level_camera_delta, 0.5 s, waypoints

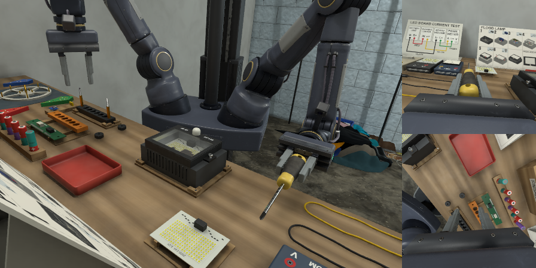R -309 190 691, 0 100 0, -89 0 -45, 44. L 191 286 443, -56 5 -83, -83 0 56, 33. Base. Camera 1163, 2 43 90, 100 -5 0

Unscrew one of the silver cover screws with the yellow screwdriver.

R500500500499499500493 L500500500500500500467 B500500500
